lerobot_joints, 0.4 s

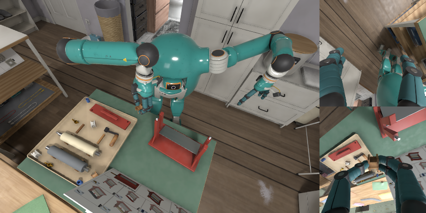R joints 135 65 -73 112 116 -105 37, 404 -140 269, 12 -13 -98, 75 67 0, 18, tips 0 -16 145, 12 19 146, -12 19 146. L joints 113 137 -73 136 -62 98 -38, 240 420 181, 0 0 -100, 42 -91 0, 126, tips 0 75 145, 12 -74 147, -12 -74 147. Torso joints 425. Base. Camera 767 -62 782, -59 0 -81, -6 100 5
{"right_j1.pos": 134.6, "right_j2.pos": 65.3, "right_j3.pos": -73.2, "right_j4.pos": 112.3, "right_j5.pos": 115.5, "right_j6.pos": -104.8, "right_j7.pos": 36.9, "right_grip.pos": 14, "right_thumb_x.pos": 0.0, "right_thumb_y.pos": -16.2, "right_thumb_z.pos": 144.8, "right_index_x.pos": 11.5, "right_index_y.pos": 18.7, "right_index_z.pos": 146.5, "right_middle_x.pos": -11.5, "right_middle_y.pos": 18.7, "right_middle_z.pos": 146.5, "left_j1.pos": 113.4, "left_j2.pos": 136.9, "left_j3.pos": -73.2, "left_j4.pos": 136.0, "left_j5.pos": -61.7, "left_j6.pos": 98.0, "left_j7.pos": -38.2, "left_grip.pos": 100, "left_thumb_x.pos": 0.0, "left_thumb_y.pos": 75.1, "left_thumb_z.pos": 145.4, "left_index_x.pos": 11.5, "left_index_y.pos": -74.1, "left_index_z.pos": 146.5, "left_middle_x.pos": -11.5, "left_middle_y.pos": -74.1, "left_middle_z.pos": 146.5, "t1.pos": 425.5, "forward.pos": 0.0, "left.pos": 0.0, "turn_left.pos": 0.0}

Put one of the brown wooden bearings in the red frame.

{"right_j1.pos": 134.3, "right_j2.pos": 55.1, "right_j3.pos": -71.1, "right_j4.pos": 110.5, "right_j5.pos": 112.2, "right_j6.pos": -102.6, "right_j7.pos": 29.8, "right_grip.pos": 2, "right_thumb_x.pos": 0.0, "right_thumb_y.pos": -0.8, "right_thumb_z.pos": 138.2, "right_index_x.pos": 11.5, "right_index_y.pos": 7.5, "right_index_z.pos": 142.9, "right_middle_x.pos": -11.5, "right_middle_y.pos": 7.5, "right_middle_z.pos": 142.9, "left_j1.pos": 113.5, "left_j2.pos": 137.0, "left_j3.pos": -73.0, "left_j4.pos": 136.0, "left_j5.pos": -61.5, "left_j6.pos": 98.1, "left_j7.pos": -38.1, "left_grip.pos": 100, "left_thumb_x.pos": 0.0, "left_thumb_y.pos": 75.1, "left_thumb_z.pos": 145.4, "left_index_x.pos": 11.5, "left_index_y.pos": -74.1, "left_index_z.pos": 146.5, "left_middle_x.pos": -11.5, "left_middle_y.pos": -74.1, "left_middle_z.pos": 146.5, "t1.pos": 425.4, "forward.pos": 0.1, "left.pos": 0.0, "turn_left.pos": 0.0}
